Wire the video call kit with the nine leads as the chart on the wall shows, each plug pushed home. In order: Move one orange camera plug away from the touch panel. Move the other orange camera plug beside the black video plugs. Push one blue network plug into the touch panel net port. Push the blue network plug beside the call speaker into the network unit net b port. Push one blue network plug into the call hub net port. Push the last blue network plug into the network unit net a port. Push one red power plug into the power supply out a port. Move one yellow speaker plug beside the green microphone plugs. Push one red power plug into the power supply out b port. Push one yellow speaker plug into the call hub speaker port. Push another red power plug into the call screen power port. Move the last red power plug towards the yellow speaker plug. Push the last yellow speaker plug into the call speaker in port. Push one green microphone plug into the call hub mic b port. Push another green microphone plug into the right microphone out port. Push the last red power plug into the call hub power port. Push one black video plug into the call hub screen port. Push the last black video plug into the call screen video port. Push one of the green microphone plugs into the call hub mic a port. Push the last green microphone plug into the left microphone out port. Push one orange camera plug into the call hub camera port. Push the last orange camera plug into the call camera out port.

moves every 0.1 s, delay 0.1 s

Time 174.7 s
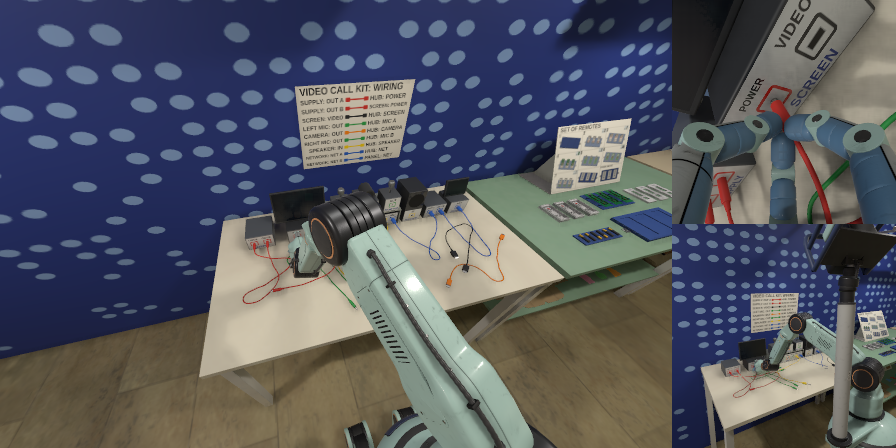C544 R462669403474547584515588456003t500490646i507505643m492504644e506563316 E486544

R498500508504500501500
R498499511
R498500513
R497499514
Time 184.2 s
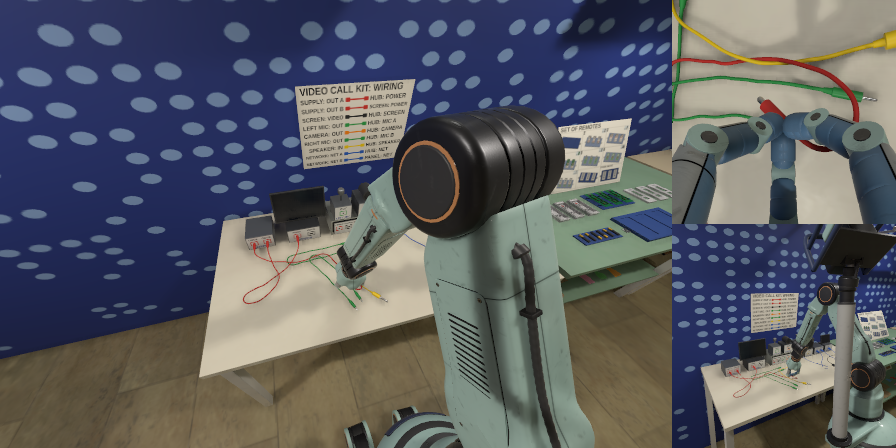C544 R513661353500593538507538408001t500491646i508503643m493503643e531525296 E486544

R530505507508534495500
R531506509509533495500
R532507510510533494500
R533507512511533494500
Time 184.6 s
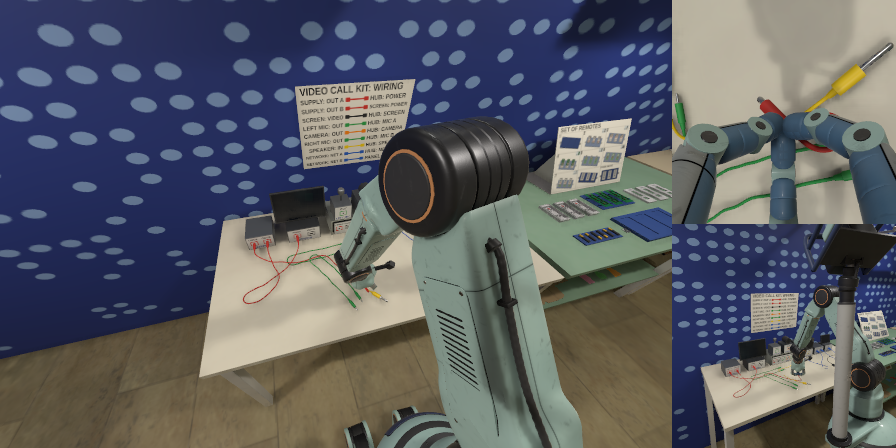C544 R528663356527587541465548419001t500491646i508503643m493503643e528528300 E486544

R534509514512532494500
R535511514513530494500
R532516513511526494500
R526520511508520494500
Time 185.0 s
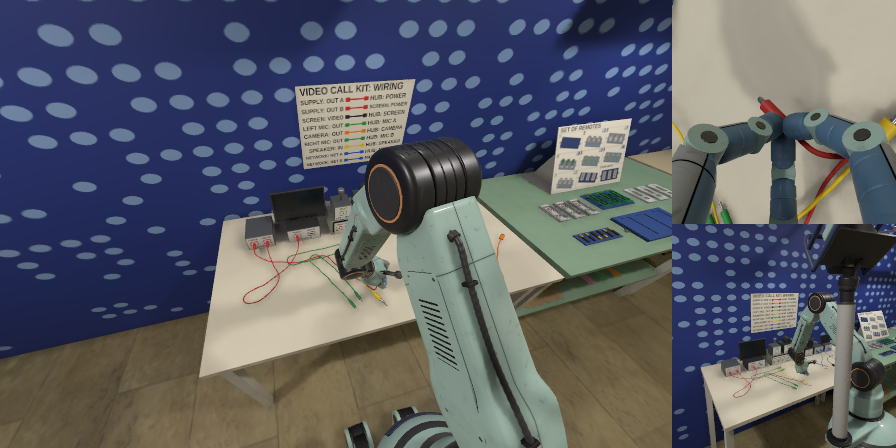C544 R544666361552577536438563453001t500491646i508503643m493503643e526538309 E486544

R515522506504511496500
R505519502500504498500
R500511500
hold
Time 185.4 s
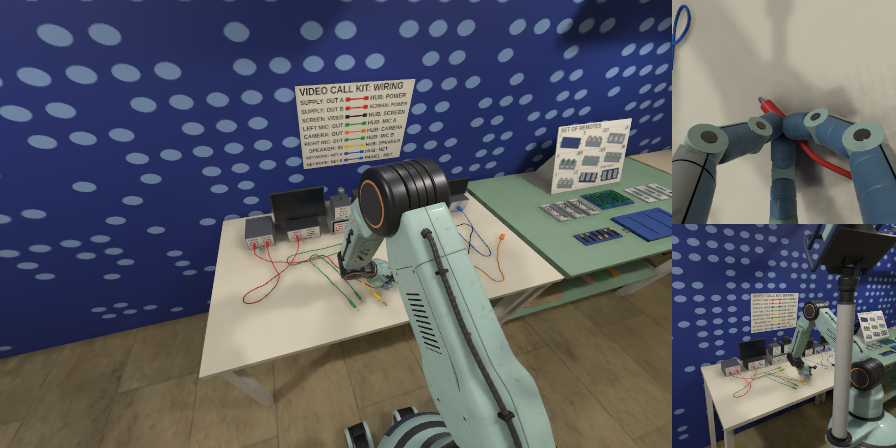C544 R551675364563572529435569470001t500492646i508503643m493503643e525548317 E486544

hold
hold
R505497503500511500500
R511495504500522500500
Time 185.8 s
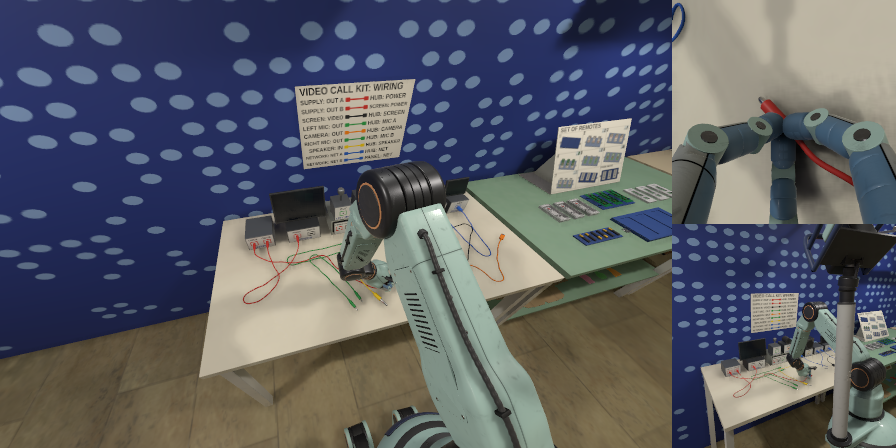C544 R552675364564572528434569471001t500492646i508503643m493503643e524549317 E486544

R513497504500526500500
R514500504500527500500
R513503504500527500500
R512505504500525500500
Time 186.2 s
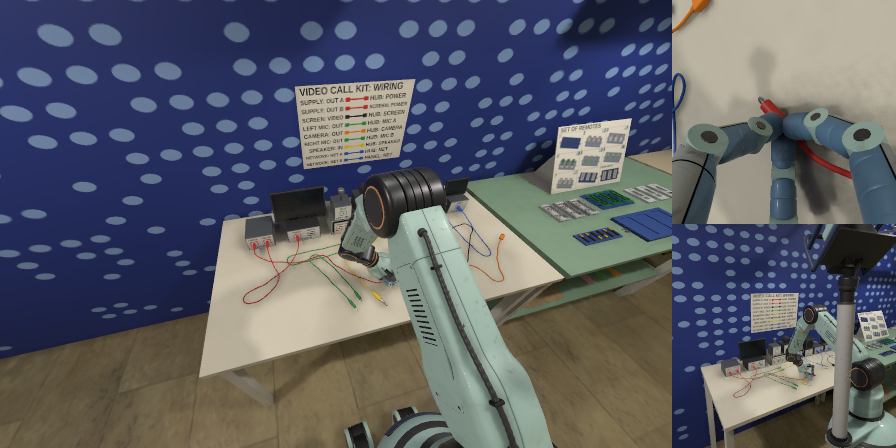C544 R558674365569572501428569499001t500492646i508503643m493503643e527554321 E486544

R507504502500515500500
hold
hold
R500499500500500500500t500490501i508506504m491506504
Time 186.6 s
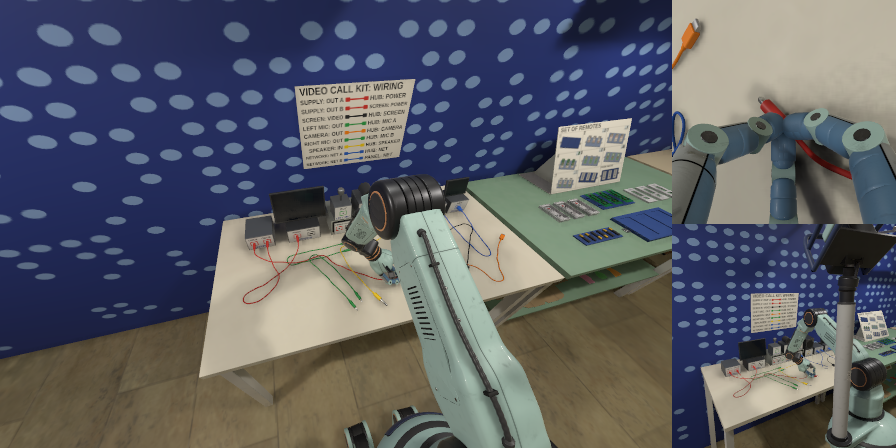C544 R560676365568572488429569513001t500492646i508503643m493504643e530559325 E486544

Rt500488500i510508504m489507504
R501496501i511508505m488508505
R500491500t500497500i505503502m495503502
R499483499501501500500i500499500m500499500
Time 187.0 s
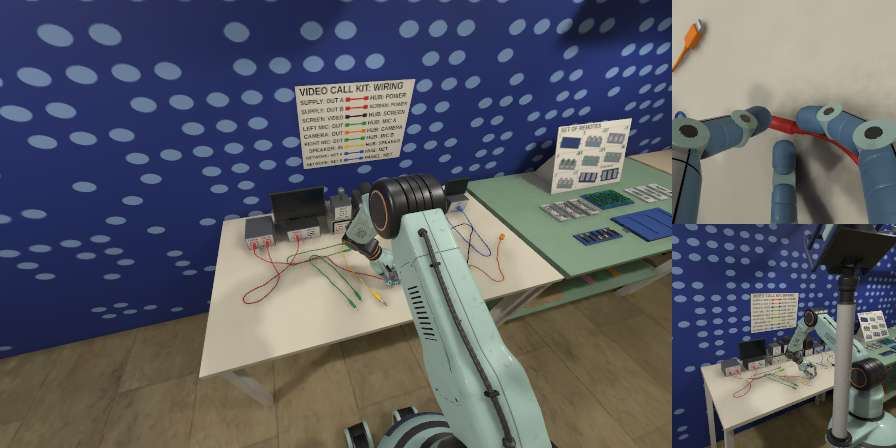C544 R560674365568572488429569513024t500480646i517510647m483510647e530558325 E486544

R496477499503503500500m502499499
R484478497504511501500t500501500i498499499m502499499
R471482494505519501500
R464490493504524501500
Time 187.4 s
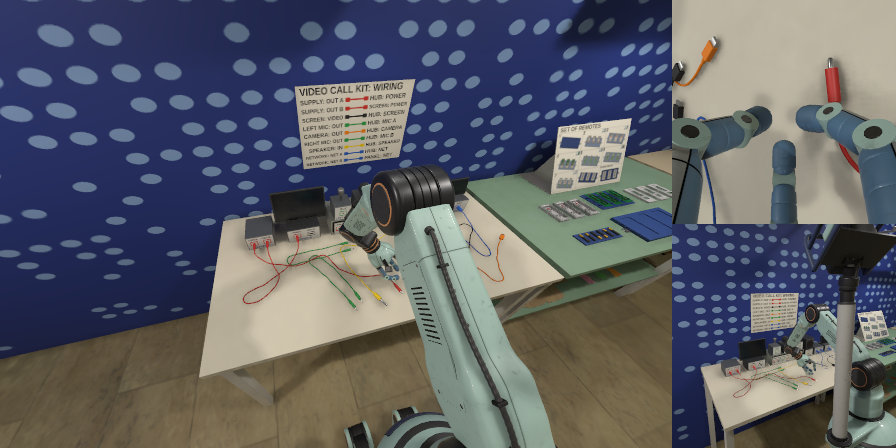C544 R555665364566574484430568524021t500482646i516509647m484509647e530553322 E486544

R463497493503526502500
R463499494501526503500
R465500494498524502500
R469502495493519500500
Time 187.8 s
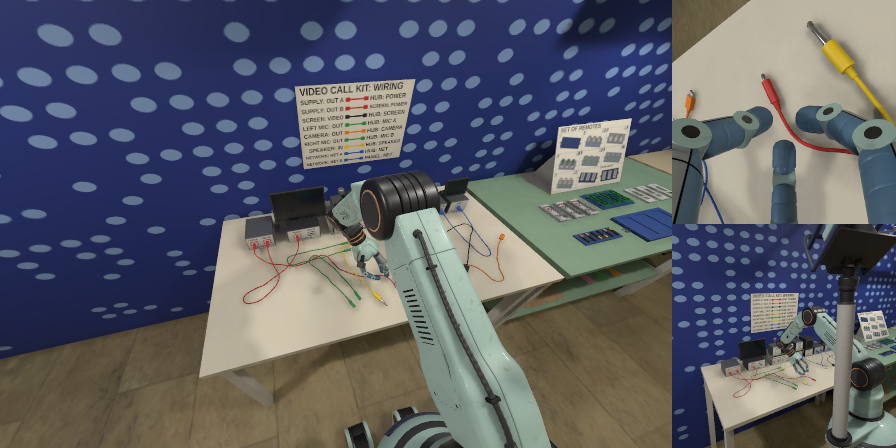C544 R539663361554576464443565551020t500482646i516509647m484509647e526556322 E486544

R475503496489512498500
R486502497491506498500
R495501498
hold
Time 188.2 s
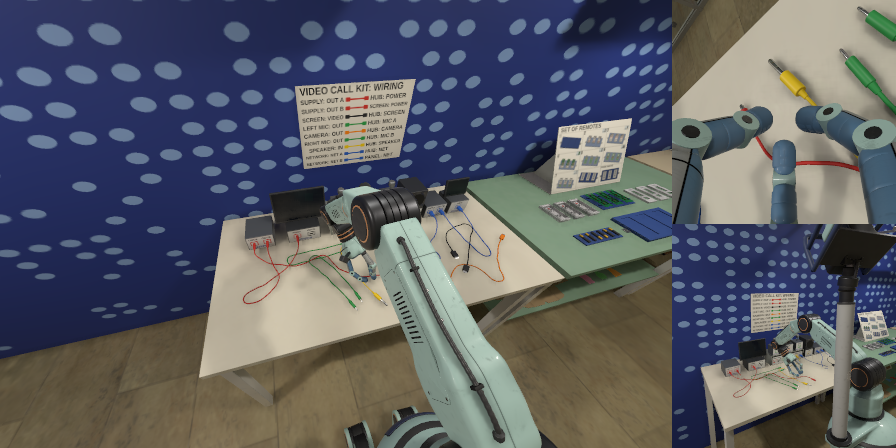C544 R530664359549570448453572551020t500482646i516509647m484509647e523567326 E486544

hold
R506506491
R510512482
R510515482500501500500
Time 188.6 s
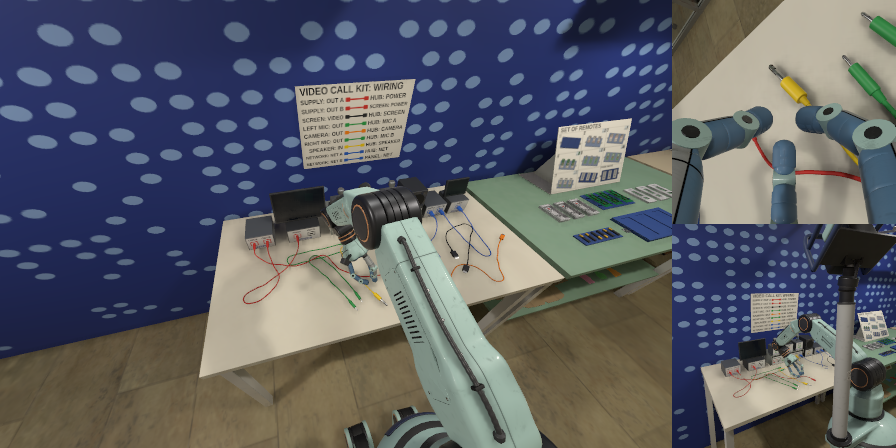C544 R532666356549569447453572551020t500482646i516509647m484509647e523567326 E486544

R507517487
R504519493
R502517497500501500500
R501513499
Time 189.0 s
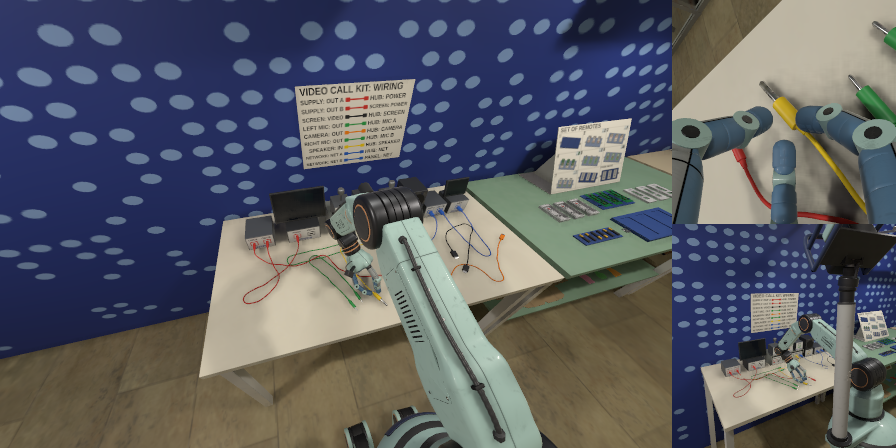C544 R534673351549569447453572551020t500482646i516509647m484509647e524567327 E486544

R500510500
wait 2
Ri500503501m500503501
Ri500504501m500504501
Rt500506500i492498500m508498500
Ri485494492m515494492
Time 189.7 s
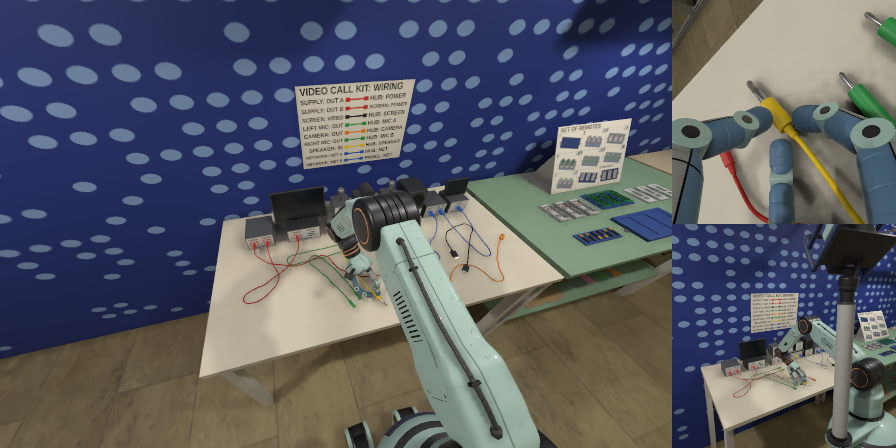C544 R534676351548569447454572552018t500482646i515506646m485506646e524570328 E486544

Ri487494493m513494493
Rt500502500i490496493m510496493
Rt500504500i491498496m508498496
Rt500506499
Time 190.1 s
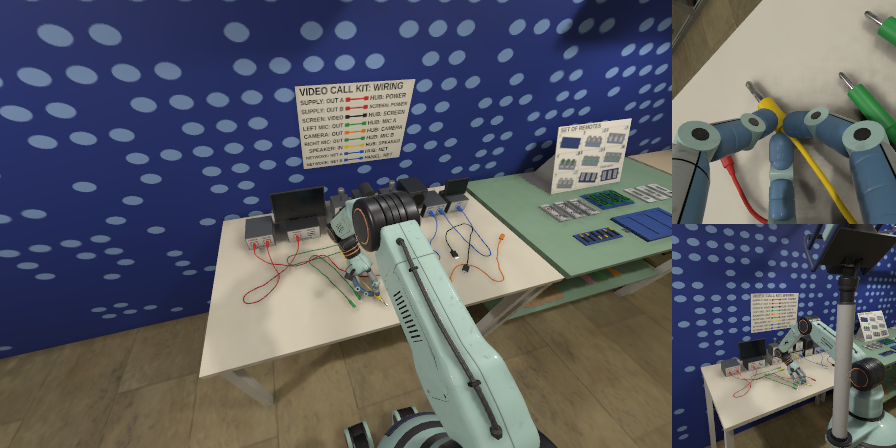C544 R534676351548569447454572552006t500486647i509503643m491503643e524570328 E486544

Rt500508498
Rt500508497i493498496
Rt500508496
Rt500508494
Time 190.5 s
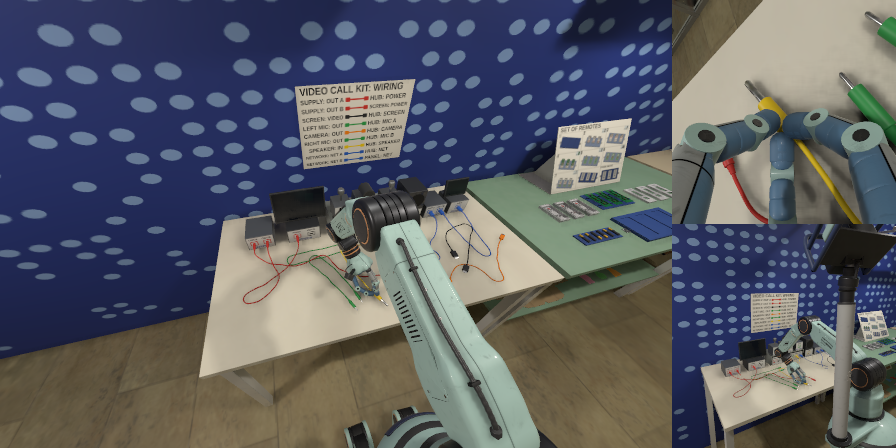C544 R534676351548569447454572552003t500488648i508503644m492503643e524570328 E486544

hold
hold
hold
hold
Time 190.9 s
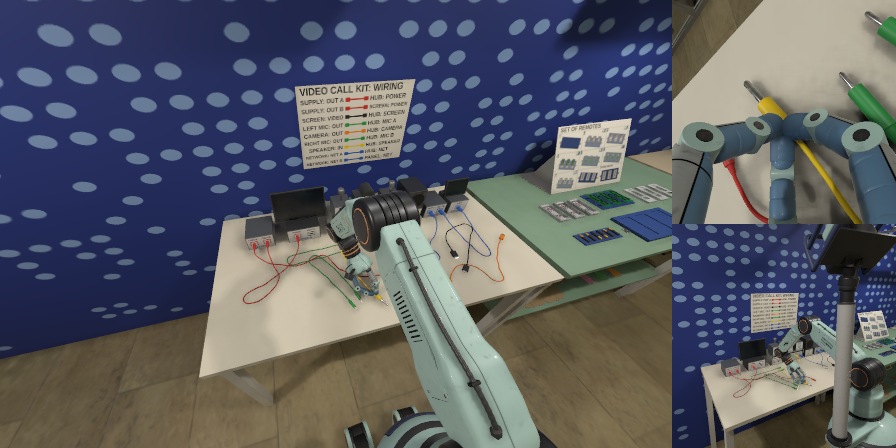C544 R534676351548569447454572552001t500491645i507503643m492503643e524570328 E486544

R500496500
R500488500
R500478500
R500474499
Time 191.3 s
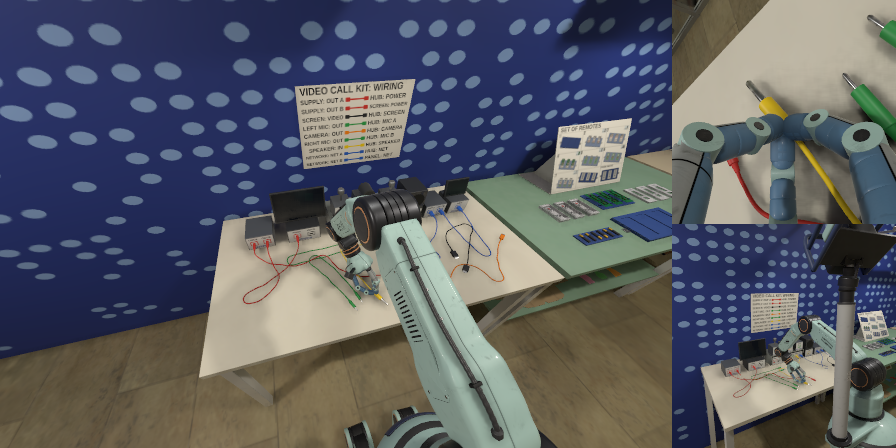C544 R534674351548569447454572552000t500492644i507503643m492503643e524568327 E486544

R500482499
R500494500
hold
hold
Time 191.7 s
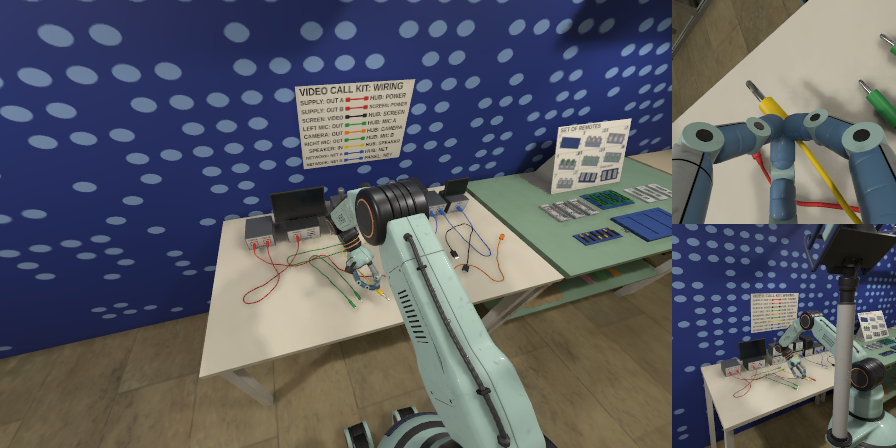C544 R534666351548570447453572552000t500492644i507503643m492503643e525563325 E486544

R507492507502496502500
R515485516506490505500
R523485523508482507500
R528489527507474508500
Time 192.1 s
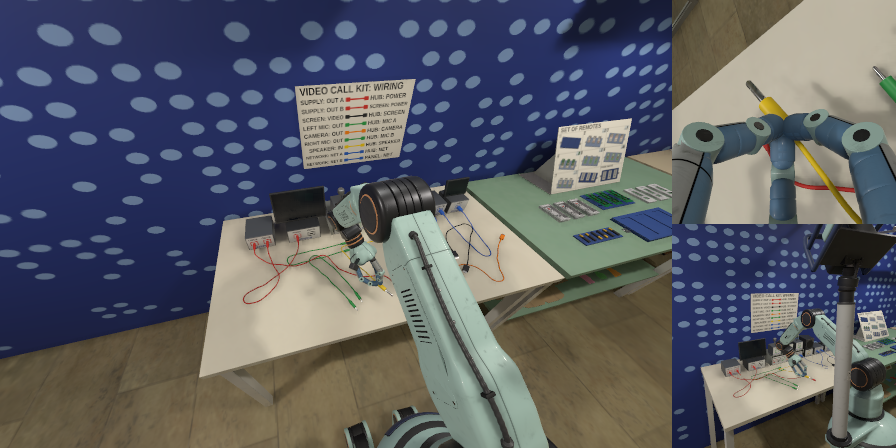C544 R538663354549573453447568551000t500492644i507503643m492503643e527558323 E486544

R528491528506469508500
R527493527505467507500
R524494525504466505500
R523495523503466504500
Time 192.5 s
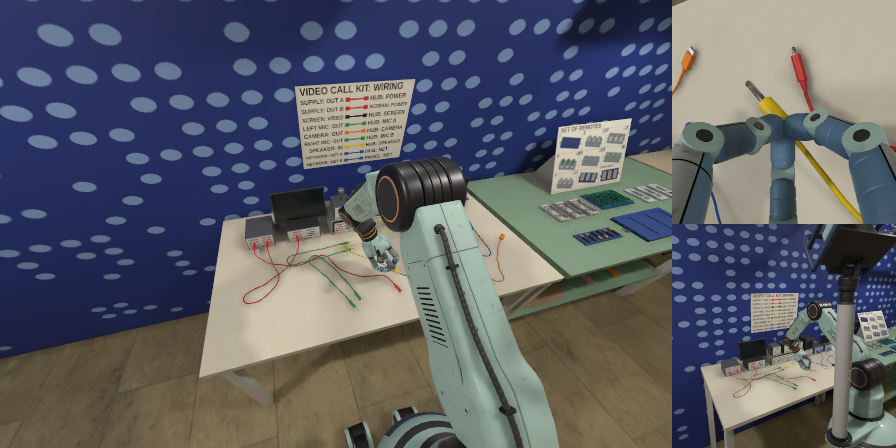C544 R550660367554583483422556528000t500492644i507503643m492503643e532547318 E486544

R522496523502466504500
R522497522501465503500
R522498521501465502500
R522499521501465501500
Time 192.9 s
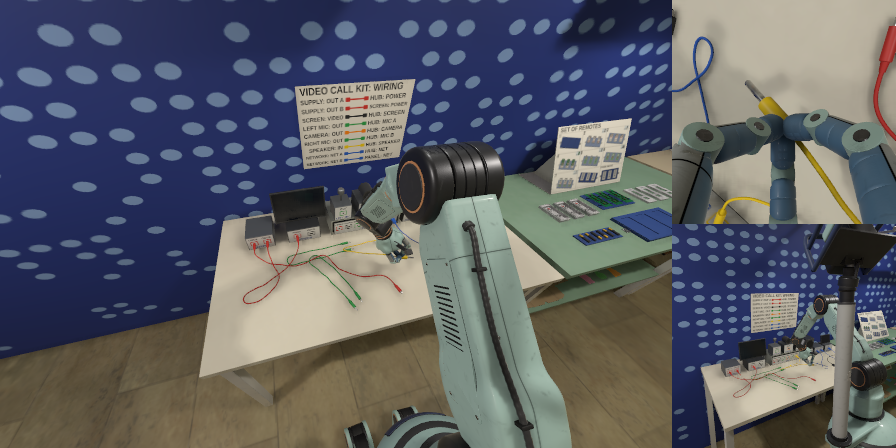C544 R559658378550586512415551486000t500492644i507503643m492503643e538539314 E486544

R522499522501465501500
R523499522501466501500
R523499522501466500500
R523500523502467500500
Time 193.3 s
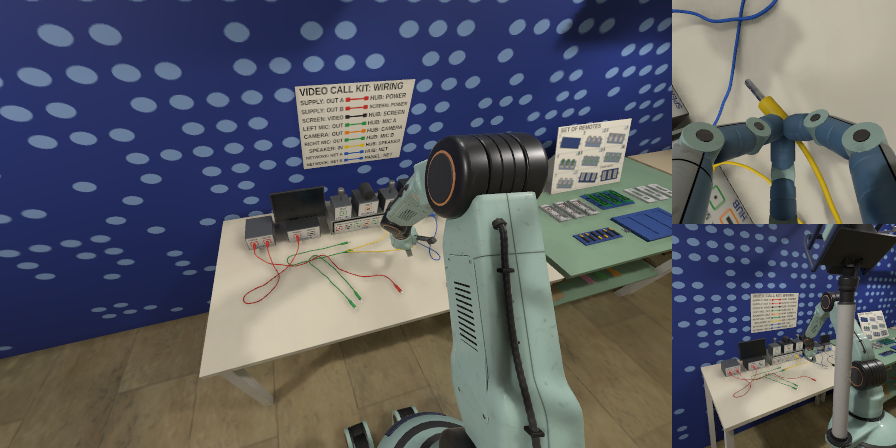C544 R569658388536586535432550446000t500492644i507504643m492503643e547536312 E486544

R525501525505472502500
R526502525507478505500
R525502524507481505500
R524501524508483503500
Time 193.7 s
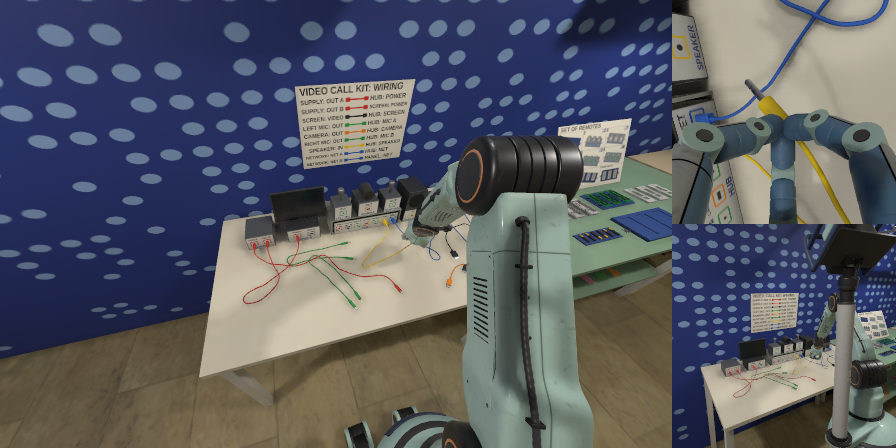C544 R578658399515585551458552426000t500492644i507504643m492503643e558537313 E486544

R523501525509482500500
R525505526510477496500
R527511528510471493500
R523516531510471491500
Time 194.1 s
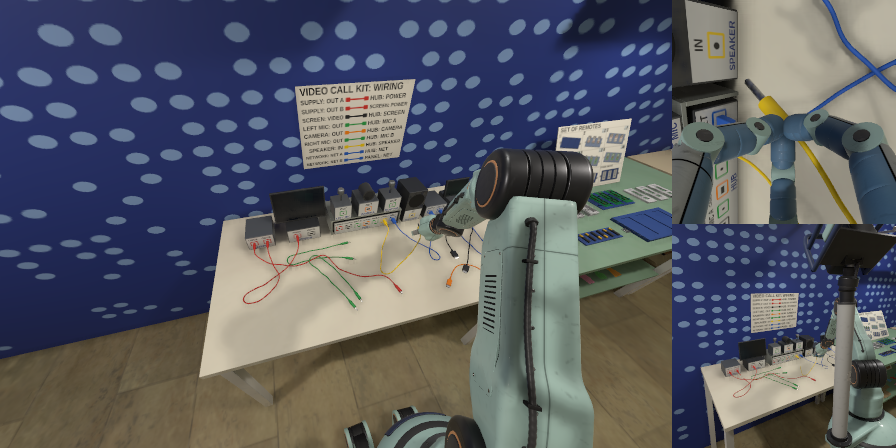C544 R588660410498578563482561423000t500492644i507504643m492504643e570545318 E486544

R517520533510474492500
R507518532508483495500
R500513527505493498500
R498507515503499499500
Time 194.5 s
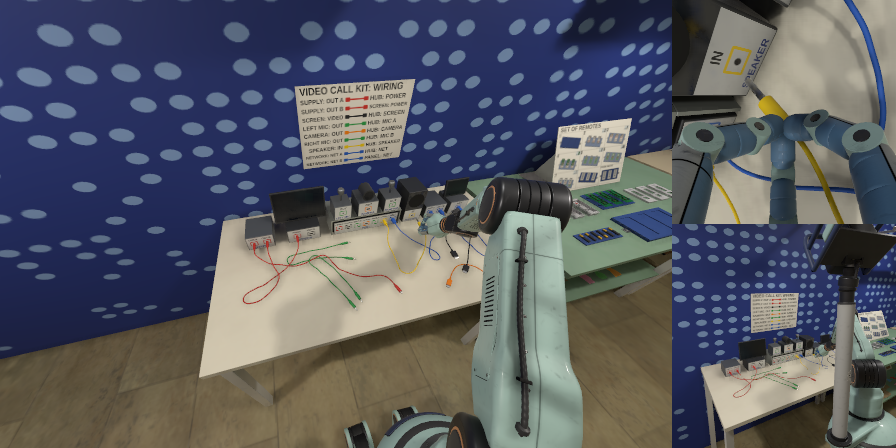C544 R594667423482571568516571431000t500492644i507504643m492504643e579561324 E486544

R499503505t500496503
hold
hold
Rt500497502
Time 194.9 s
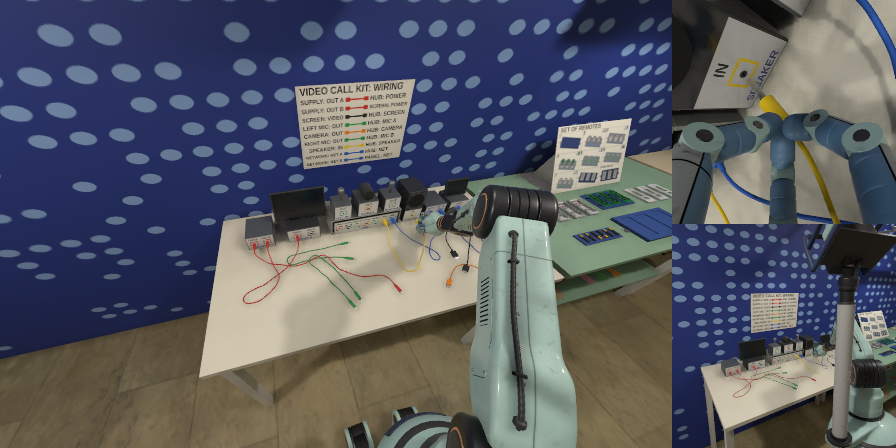C544 R594669427482569570518572433001t500490646i507503643m493503643e580565326 E486544

hold
R499501503t500497501
R498501505
R498501505
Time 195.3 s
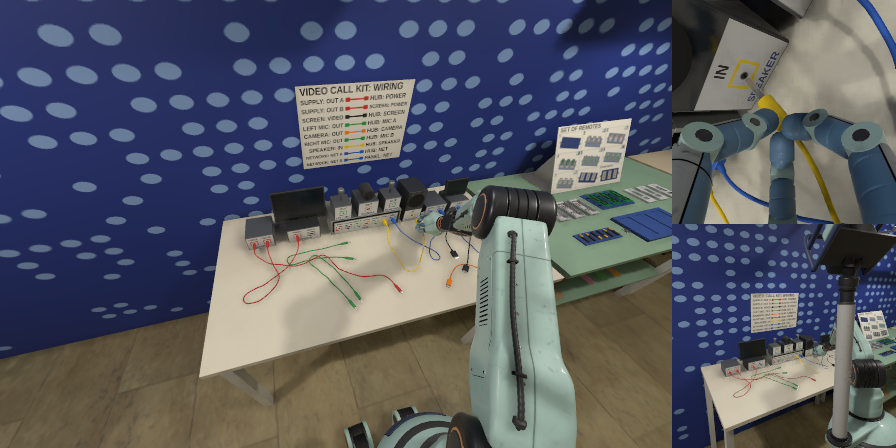C544 R594669428482569570518572433003t500486648i507503643m493503643e580565327 E486544

R499500504t500504498
R499500503t500503499
R499500503t500503499
R499500505t500503499
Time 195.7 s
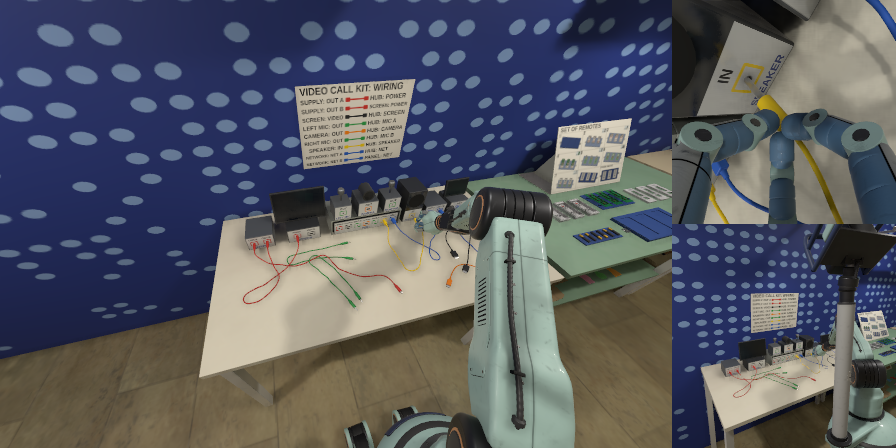C544 R593669430482569570518572433003t500487647i507503643m493502643e579567327 E486544

R499500506t500504498
hold
hold
R500500500501500500500
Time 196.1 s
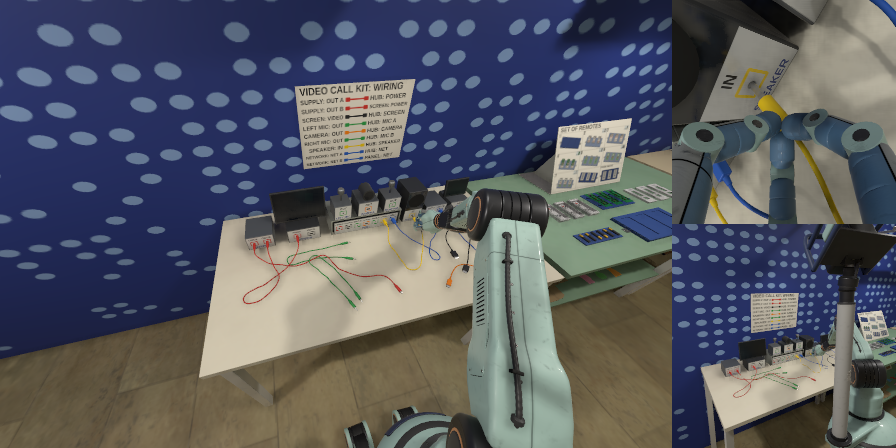C544 R593669431482569570518572433002t500489646i507503643m493503643e579568328 E486544

R500501500506499502500
R500503501512499504500
R500503503515500504500
R499502505515500503500
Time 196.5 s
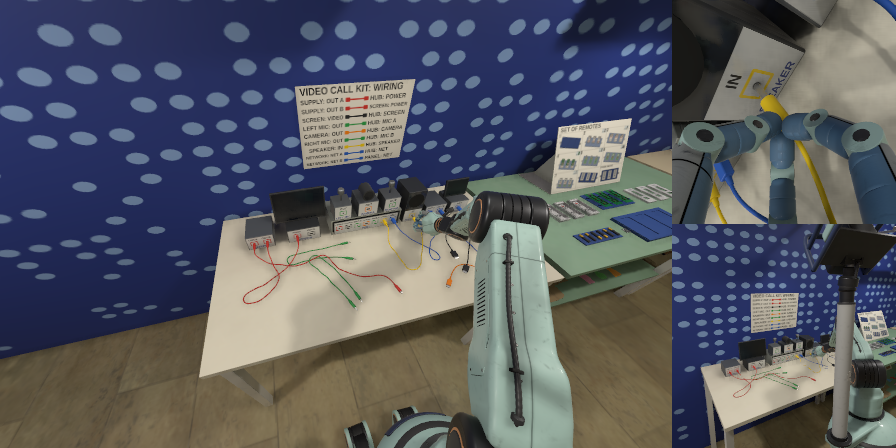C544 R593670432479560577515580442001t500490646i507503643m493503643e580569328 E486544

R498502509515500503500
R497503512514500504500t500498501
R497501511509500503500
R497500511504500501500t500497501
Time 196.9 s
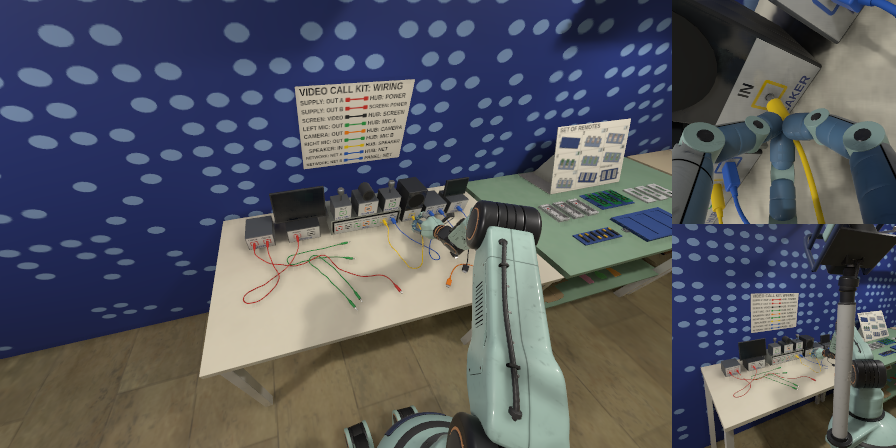C544 R592670435477542588511591459002t500490646i508503643m492503643e582576330 E486544

R495501513
R495501514t500499500
R496500514t500501500
R496500513
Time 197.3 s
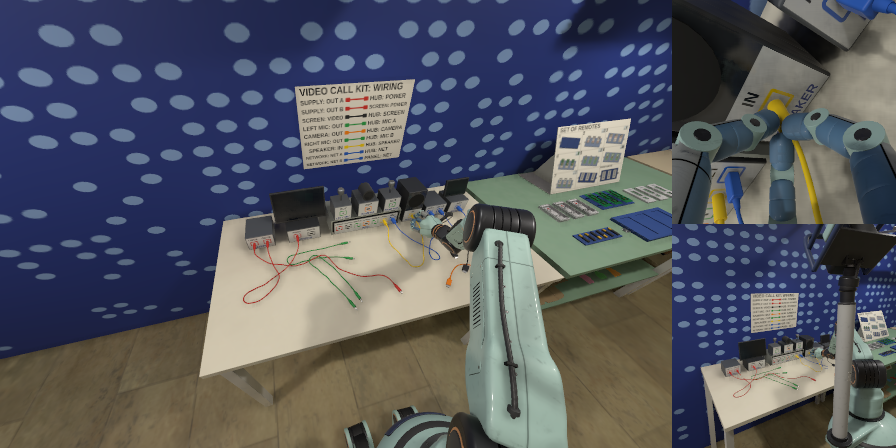C544 R592670438477541588511591460004t500487647i508503642m492503642e582579331 E486544

R495501514
R495501512
R497501507
R498501502501500500500
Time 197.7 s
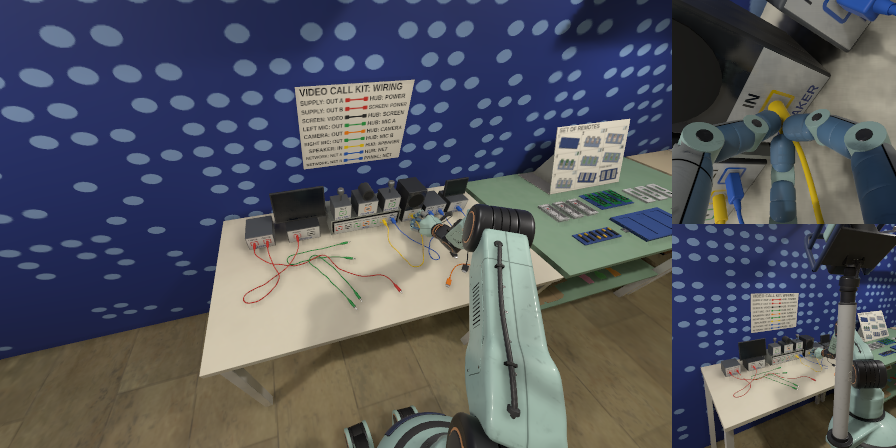C544 R592670438477541588511591460003t500489647i508504642m491504642e582579331 E486544

R499501499
R499501498
hold
Rm506500497
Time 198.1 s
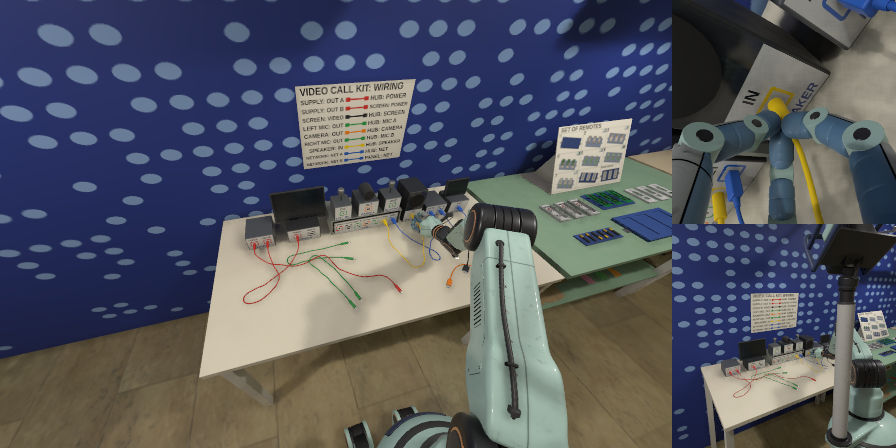C544 R592670437477540589511592461002t500489647i509502643m493502643e582578330 E486544

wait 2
Rt500493500i508508504m490508505
R500500499i510510505m489510505
R500500498t500495500i511511505m487511505
R501497496i505505502m496503502
R503489489498501501500i500499500m501499500
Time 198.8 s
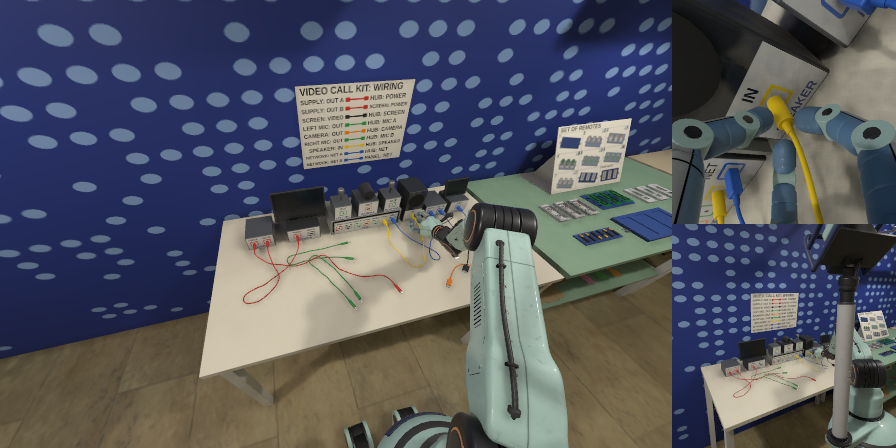C544 R592670436477540589511592461022t500482647i517510647m483510647e582578330 E486544

R503481481495503502500i498497499
R496477473489508504500m502498499
R488479468482513507500
R476483469477517508500
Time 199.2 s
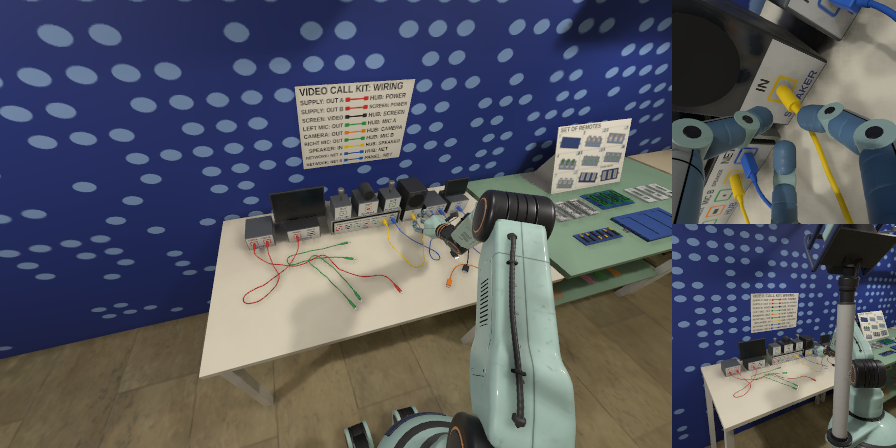C544 R592663428481547586505588453021t500482647i517510647m484510647e580565326 E486544

R466489474476519507500i499500500
R462493481478520505500
R461496486481520504500
R460498489483519498500
